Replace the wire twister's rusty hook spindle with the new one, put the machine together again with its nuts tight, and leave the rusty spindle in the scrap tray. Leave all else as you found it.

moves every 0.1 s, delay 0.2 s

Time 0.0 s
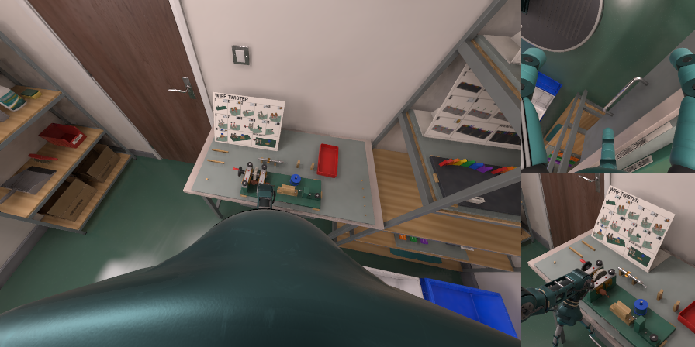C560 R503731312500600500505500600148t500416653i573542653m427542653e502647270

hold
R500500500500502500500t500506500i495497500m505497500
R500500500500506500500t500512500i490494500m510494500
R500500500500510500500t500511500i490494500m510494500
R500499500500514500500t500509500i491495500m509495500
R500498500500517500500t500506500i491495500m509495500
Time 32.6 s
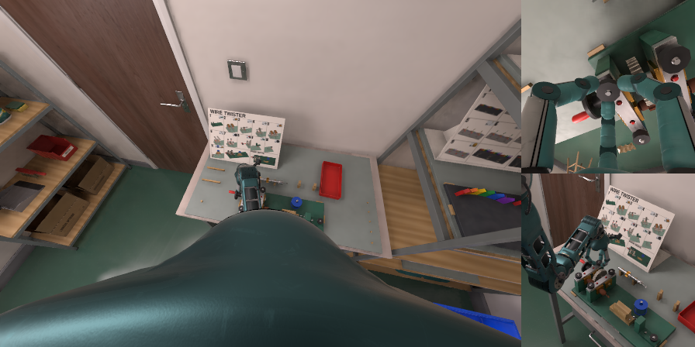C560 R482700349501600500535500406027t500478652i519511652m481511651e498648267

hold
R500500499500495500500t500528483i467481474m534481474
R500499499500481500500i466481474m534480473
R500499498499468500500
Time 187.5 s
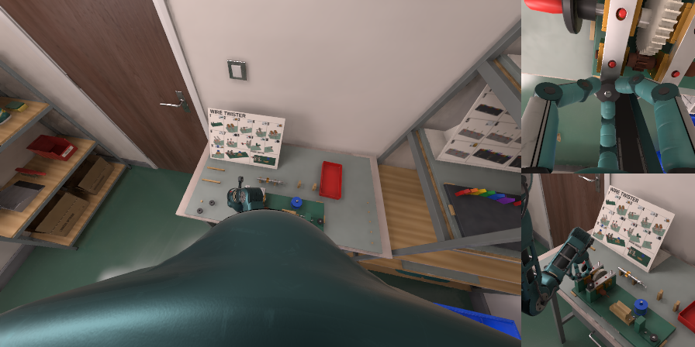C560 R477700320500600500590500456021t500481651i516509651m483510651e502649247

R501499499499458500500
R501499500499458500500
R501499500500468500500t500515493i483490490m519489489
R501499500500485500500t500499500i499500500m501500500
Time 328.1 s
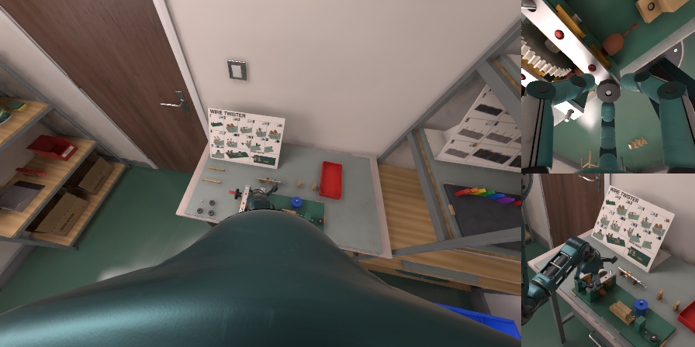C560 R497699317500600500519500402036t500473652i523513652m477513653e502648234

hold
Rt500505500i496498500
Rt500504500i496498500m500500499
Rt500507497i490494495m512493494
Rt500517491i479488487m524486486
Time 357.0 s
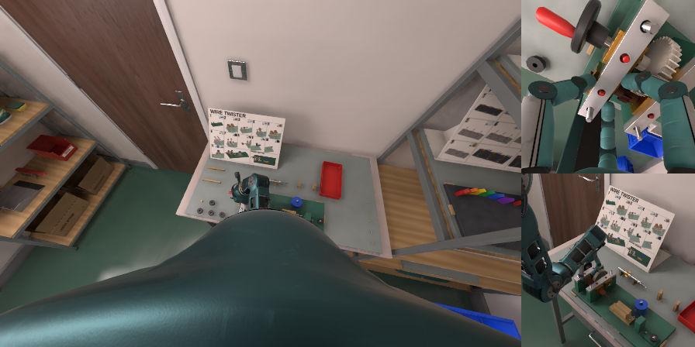C560 R480704329500600500599500483036t500474653i523513652m476514653e501649260

Rt500515493i482490491m520489490
Rt500520491i478487488m525485486
Ri481489490
Ri484491491
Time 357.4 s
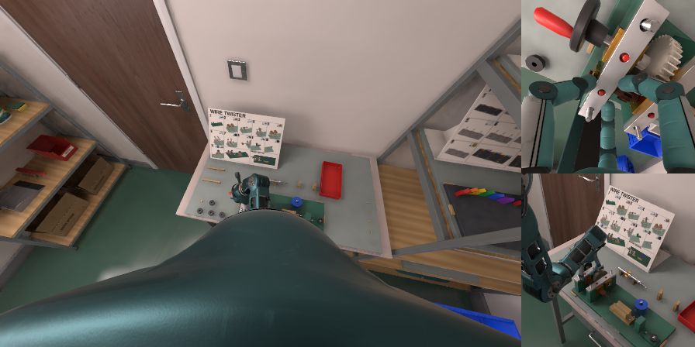C560 R480704329500600499598500483031t500476652i519511650m478513652e501649260

hold
Rm523485486
hold
Rm523485486
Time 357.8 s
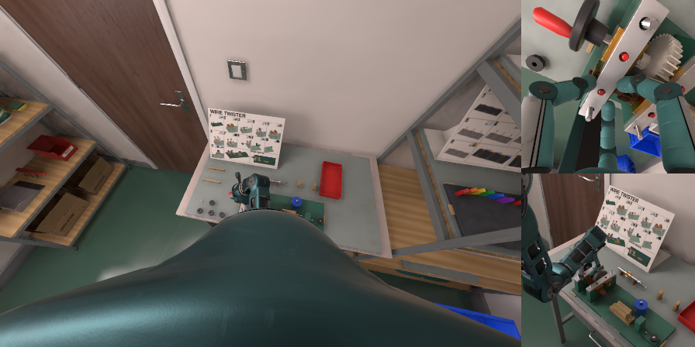C560 R480704329500600499598500482030t500476652i518510650m478512652e501649260

Rm523485486
Ri485491492m523484486
Rm523484486
R500498502m523484486
R500497502m522484486
R500495502m522484486
R500494502m522483486
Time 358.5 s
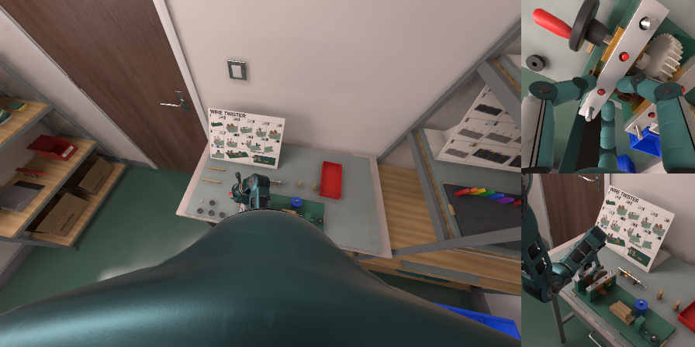C560 R480704329500600499598500482029t500476652i517510650m479512652e501649260

R500493502i486491492m522483486
R500493502i486491492m522483486
Ri486491492m522483486
Ri486491493m521482486
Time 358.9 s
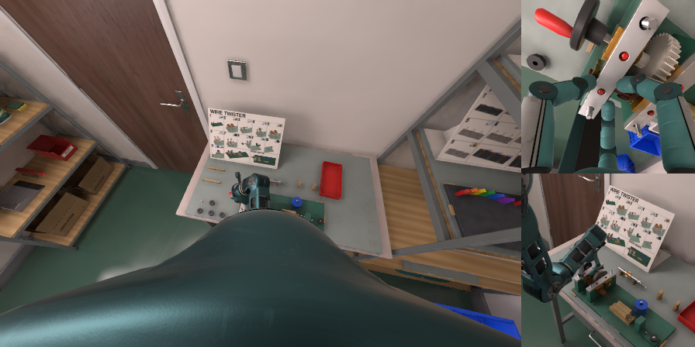C560 R480703328500600499598500482029t500476652i517510650m479512652e501649260

Ri486491493m521482486
Ri486491493m521482486
R500499502i486491493m521482486
R500501502i487491493m521481486
R500503502i487491493m521481486
R500504502i487491493m521481486
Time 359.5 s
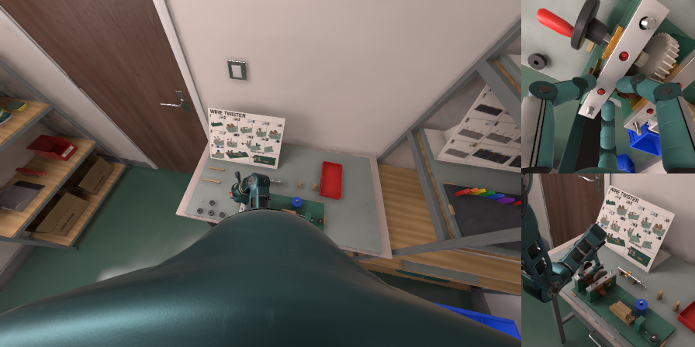C560 R480702328500600499598500482029t500476652i517510650m479512652e501649260

R500505502t499520491i487491493m521481486
R500505502t499520490i487491493m521481485
Rt500510496i493495497m511490494
Rt500500501i499500500m501500500
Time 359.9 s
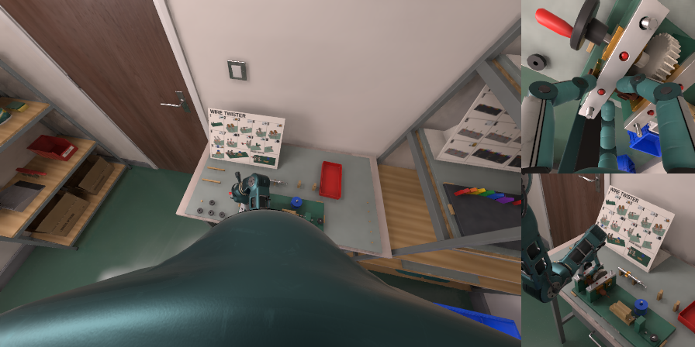C560 R480703329500600499598500482029t500476652i517510650m479512652e501649261

Rt500499500i501500500m499500500
R500501502t500499500i502501500m498501500
Rt500498500i502501500m498501500
Rt500498500i502501500m498501500
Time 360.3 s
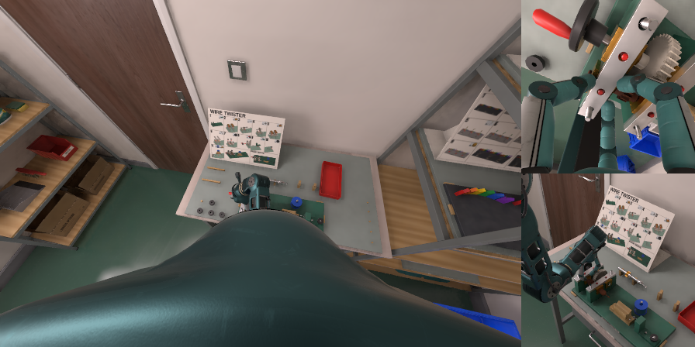C560 R480704329500600499598500482031t500474653i518510651m478513652e501649260

Rt500499499i503502500
Rt500499499
hold
Rt500501500
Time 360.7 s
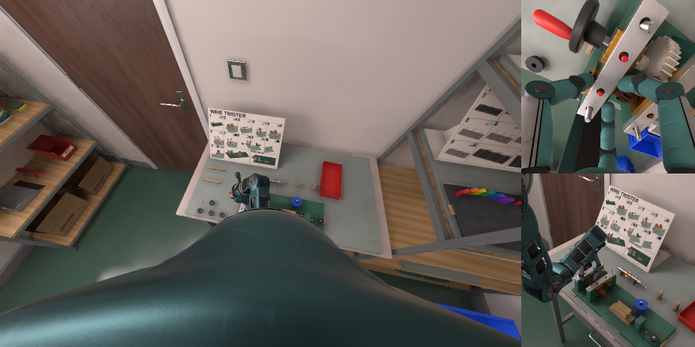C560 R480704329500600500598500483035t500472652i519511650m476514652e501649260

Rt500501500i503502501
R501498501
hold
hold
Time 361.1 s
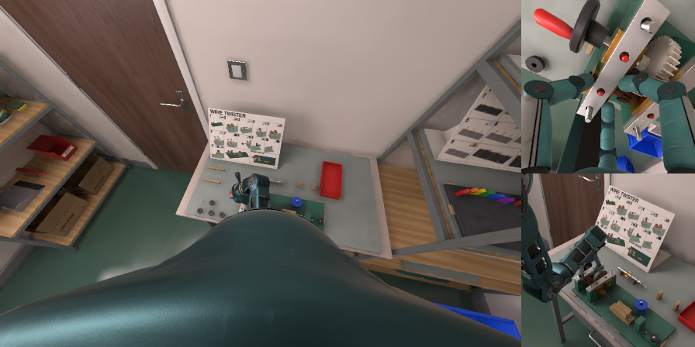C560 R480704329500600500599500483036t500472652i520512650m476514652e501649260

hold
hold
hold
R500500500
Ri501500501
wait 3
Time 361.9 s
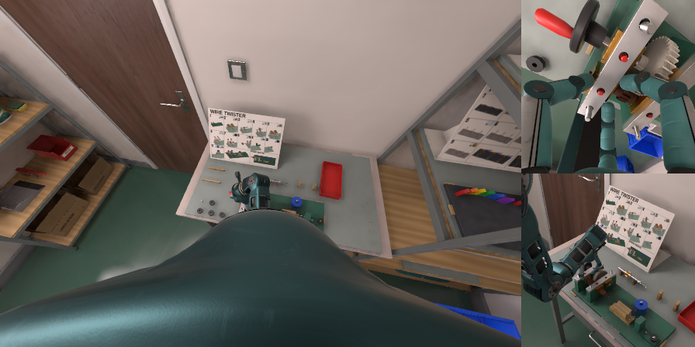C560 R480703329500600500599500483037t500472652i522513651m476514652e501649260

Ri499500500
hold
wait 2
R500500498i500500499
R499501496
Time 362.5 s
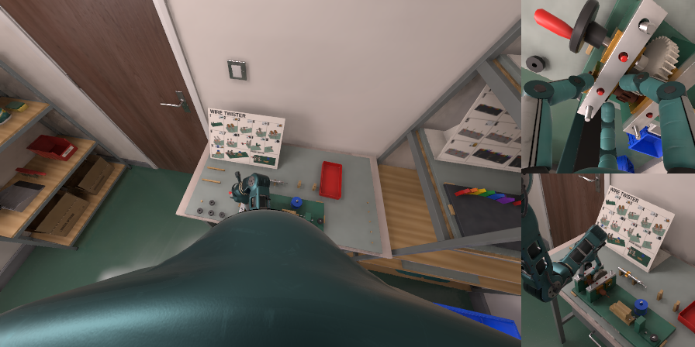C560 R480703329500600500599500483037t500472652i521512651m476514652e501649260

R499501496
hold
hold
Rt500501501i502501502m502499500
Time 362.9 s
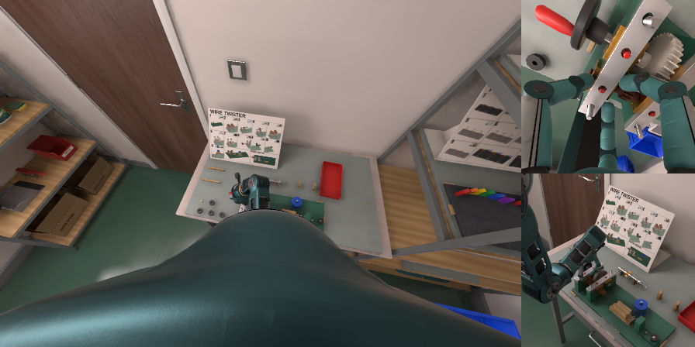C560 R480704328500600500598500483037t500472652i521512650m476514652e501649259

Rt500503501i500500502m504498500
Rt500504501
Rt500505500i497498501m504498500
Rt500500499i496498500m505497500
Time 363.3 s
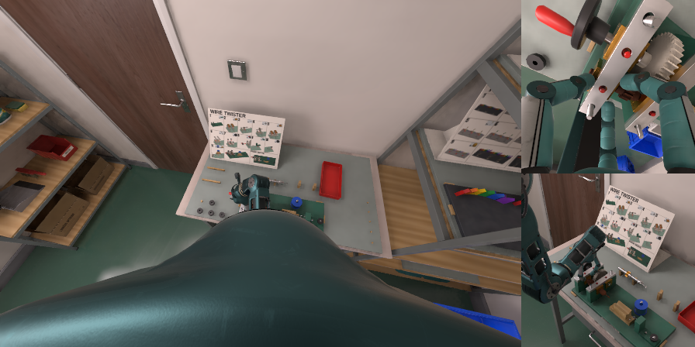C560 R480704328500600500598500483035t500473653i522513652m478513652e501649259

Ri501500500
Rt500500499m506497499
Rt500502499i498499499m502499499
R500499501t500509497i489494496m510494495
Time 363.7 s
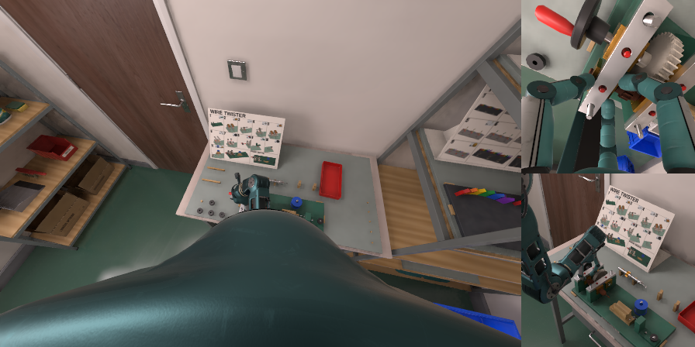C560 R480704328500600500599500483033t500473653i521512653m480511653e501649259

R500498501t500515494i481489491m518490490
R500497501t500516494i480489490m520488489
R500496501t500517493i482490490m522487487
R499495502t500519492
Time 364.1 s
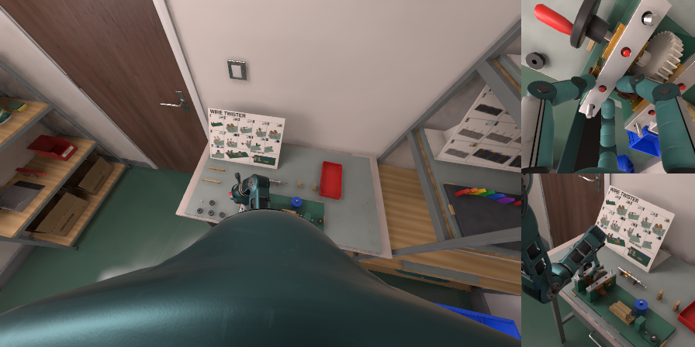C560 R480703328500600499599499483027t500474652i516509651m482510652e501649259

R499494503i486492492
Rm520487488
Rm520487487
Rm520487487
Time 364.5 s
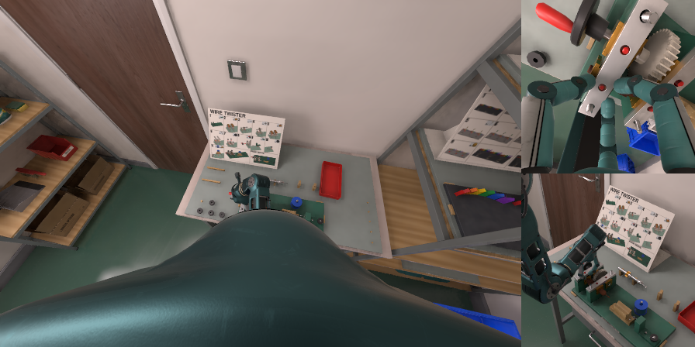C560 R480702328500600499598499482025t500474652i514508650m483510652e501649259

Rm520486487
Rm520486488
R499500503m519486488
R498502503i487491493m519485488
R498503503i488491493m519485487
R498504503i488491493m519485487
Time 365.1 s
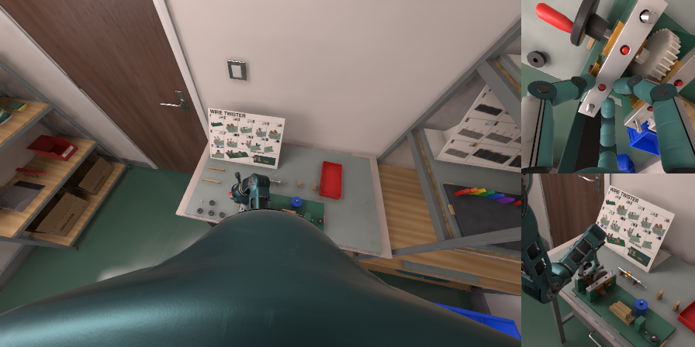C560 R480702328500600499598499482025t500474652i514508650m483510652e501649259

R498504503i488491493m519485487
R498503503t500515494i491493495m514488491
Rt500505498i497498498m505496497
Rt500499500i501500500m499500500
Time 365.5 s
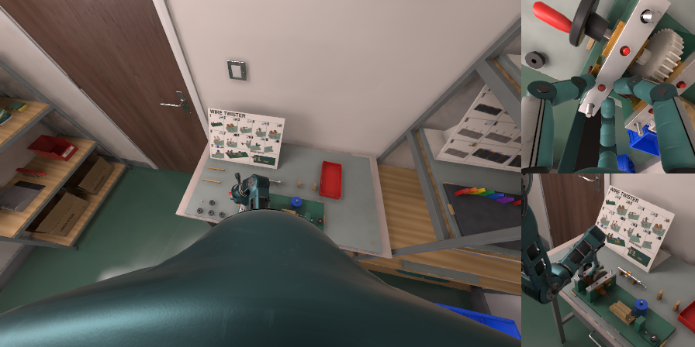C560 R480704328500600499598499482025t500474652i514508650m483510652e501649260

Rt500499500i501501500m499501500
Rt500499500i502501501m498501500
Rt500498500i503502501m498501500
Rt500497500i504503501m497502500
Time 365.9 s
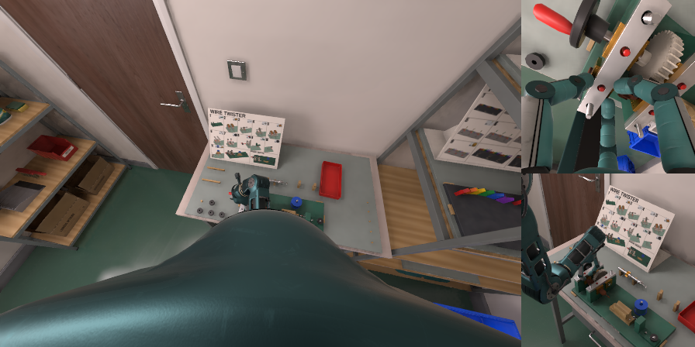C560 R480704328500600500598500482028t500472653i515508650m481511653e501649259

Rt500497500i504502501
Ri503502500
Rt500501500
R500500501t500503500
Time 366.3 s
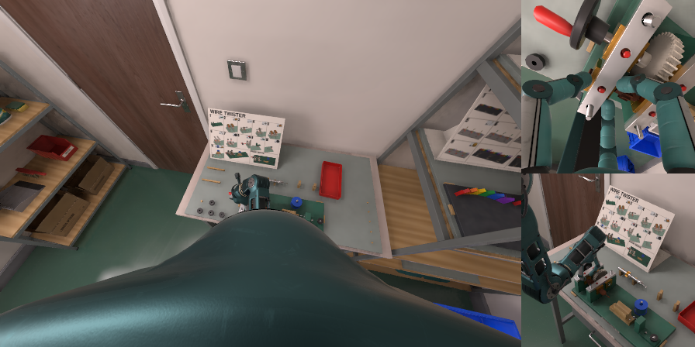C560 R480704328500600500598500483034t500469653i518510650m479512652e501649259

R500495501
R501490501500499500500
R501487502500496500500
R501486504501493499500i503502501m497502500
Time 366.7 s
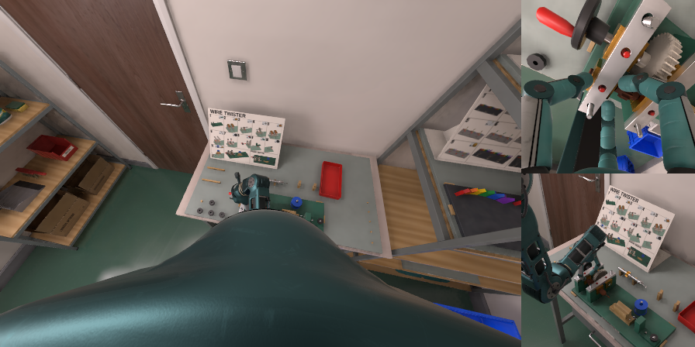C560 R480703328500600500599500483035t500471653i520512650m478513653e501649259

R500490506504490497500i504502502
R499495507508488495500
R499498506510488494500i503502501
R498499504512489493500
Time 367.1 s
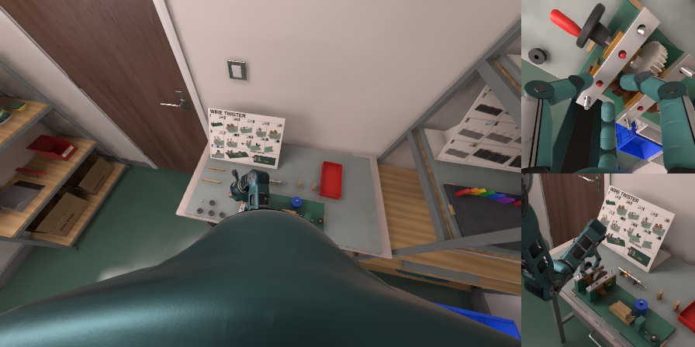C560 R480698330503600504600497495039t500471653i523513652m476514653e501649261

R499499504513489493500
R499499504513489494500
R499499504513490495500
R499499503514490495500
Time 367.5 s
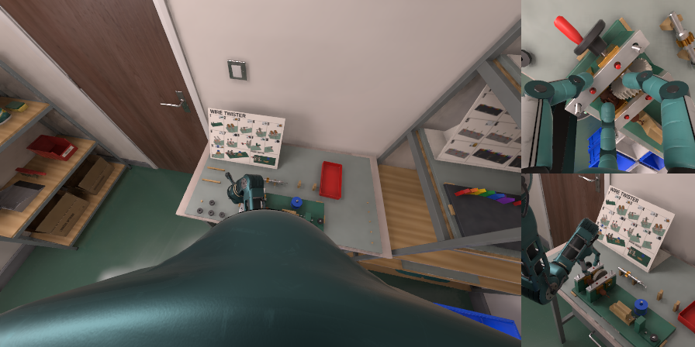C560 R480697333510597524599487510041t500471653i525514652m475514653e501649257

R500500503514489495500
R500501503514489496500
R500505503511492497500
R500507502507495498500
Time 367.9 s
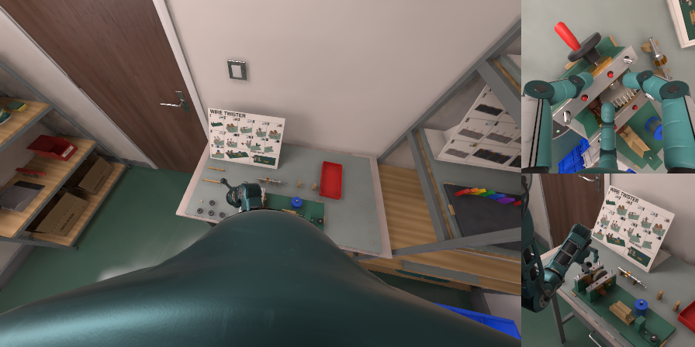C560 R480697335511589545595477522041t500471653i525514652m475514653e501649250

R500506501
R500502500501499500500
hold
R500500500
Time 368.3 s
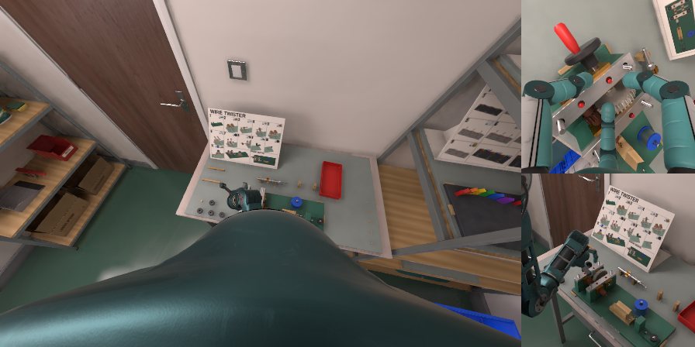C560 R479699336510584553593473526041t500471653i525514652m475514653e502649245

R500501500t500501500i499500500
R499504500
R499508501
R500508501
R500506500
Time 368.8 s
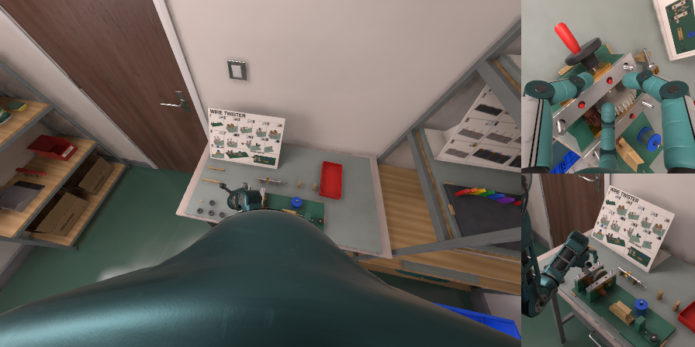C560 R479700336509584553593473526040t500472653i525514652m475514653e502649245

R500504499
hold
hold
Rt500503500i498499500m502499500
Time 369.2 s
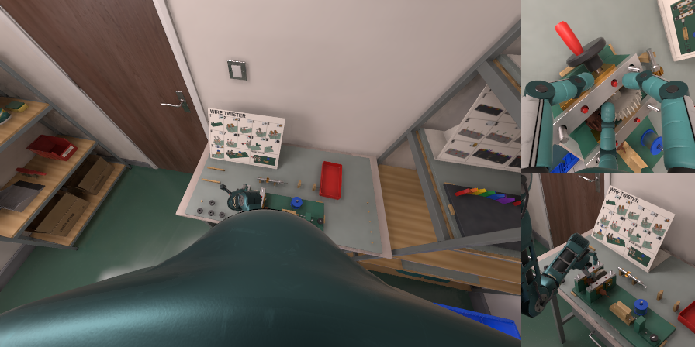C560 R479702336509584553593473526040t500472653i524514652m475514652e502649245

Rt500506500i496498500m504498500
Ri496498500m504498500
Rt500505500i496498500m504498500
Ri496498500m504498500
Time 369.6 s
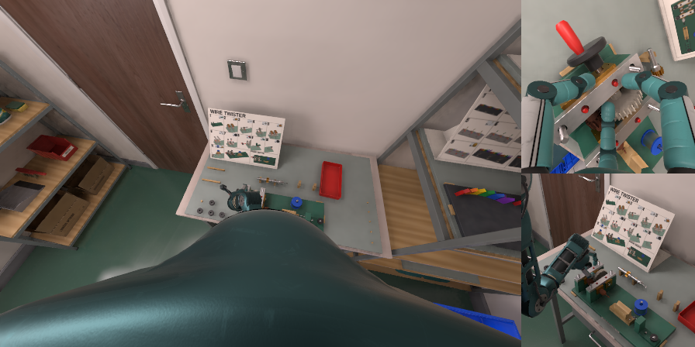C560 R479702336509584553593473526036t500475653i523513652m477513652e502649245

Rt500503499i497498499m503498499
Rt500508497i491495496m509495496
Rt500512494i487492493m515492492
Rt500513494i487492493m516491492
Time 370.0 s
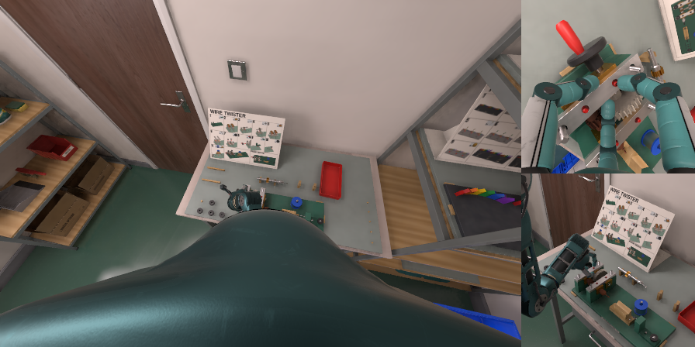C560 R479702336509584553593473526027t500479653i519511652m480511653e502649245

Rt500514494i490494495m517490492
Rm517490491
Ri498499499
Rt500512495i502501501m515491492
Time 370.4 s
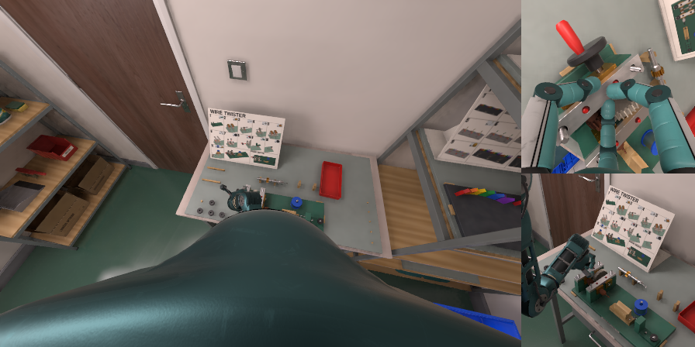C560 R479703336509584553593473526014t500481652i505503645m482511652e502649245

R500499501t500509496i506503503m511494495
R500498501t500507497i507504504m509495496
R500497501t500506498i507504504m508496497
R501497501
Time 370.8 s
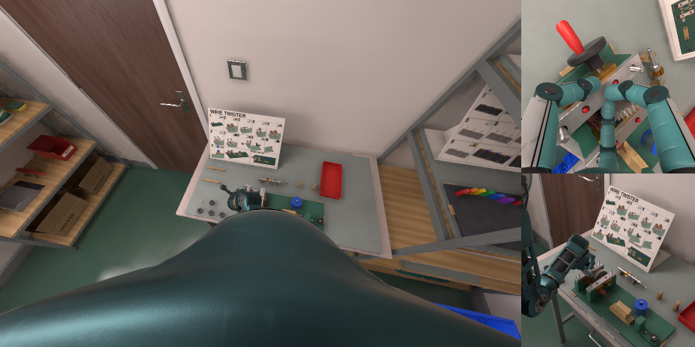C560 R479702336509584553593473527014t500481652i505503645m481511652e502649245

R501497501t500507497i501501501m509495496
R500496501
R500496501t500507497
R500497500m508495496
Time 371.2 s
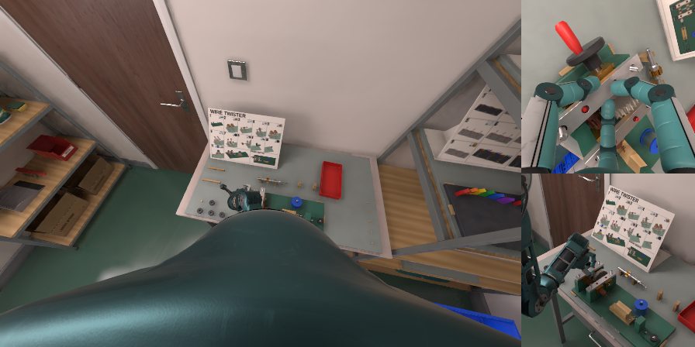C560 R479701336509584553593473527020t500480653i511506649m481511652e502649245

hold
Ri501501500
hold
hold
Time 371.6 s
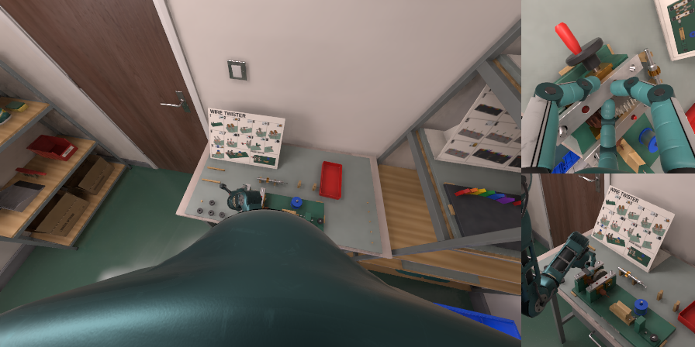C560 R479700336509584553593473526019t500480652i510506649m481511652e502649245

R500497501t500508497i498499499m510494496
R500494501t500509496i497498498m512494495
R500492501
R500491501i498499499
R500490501
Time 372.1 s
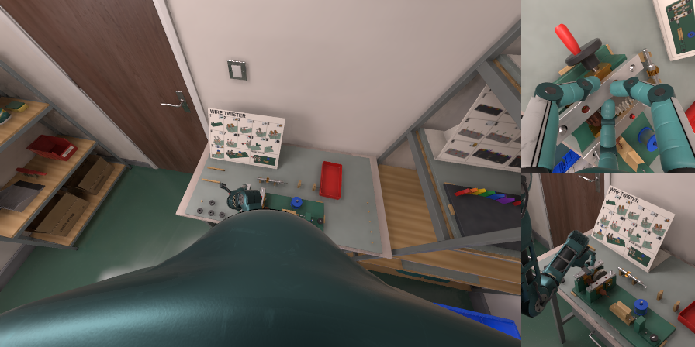C560 R479699336509584553593473526018t500481652i509505648m481511652e502649245

R500490501
R500489500
R500489500
R500493499
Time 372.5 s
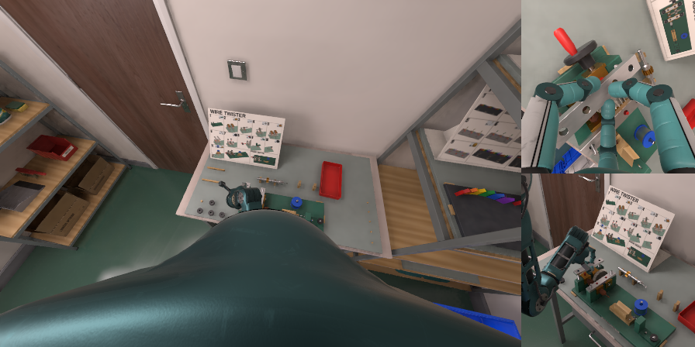C560 R479694336509584553593473526017t500481652i508505647m481511652e502649246

Rt500508497i501501501m511494495
hold
hold
R495498501t500507497i501501501m510495496
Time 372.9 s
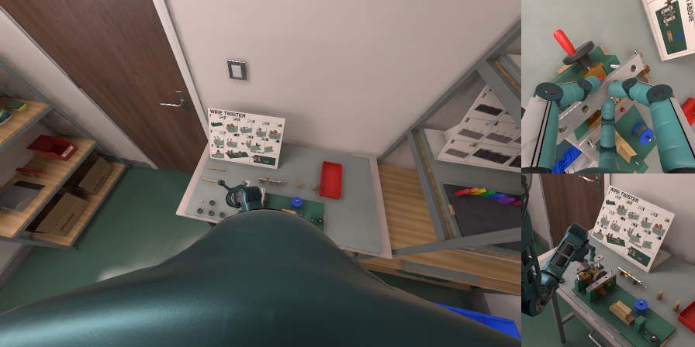C560 R479692336509584553593473526017t500481652i509505648m481511652e502649246

R488497503t500506497i502501501m509496496
R481498505i503501501m508496497
R476499507t500505498m507496497
R474500508t500507497i501500500m509495496
